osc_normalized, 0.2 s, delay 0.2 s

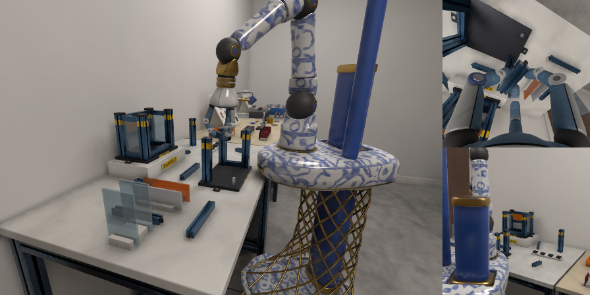R 392 90 193, 6 -6 -100, 59 81 -1, 29, tips 0 -19 147, 18 14 145, -23 10 145. Base. Camera 547 797 355, -20 -94 -28, -98 21 1

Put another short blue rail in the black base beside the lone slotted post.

[0.001, 0.002, -0.022, 0.000, 0.000, 0.000, 0.81, 0.000, 0.000, 0.000, 0.000, 0.000, 0.000, 0.000, 0.000, 0.000, 0.000, 0.000, 0.000]
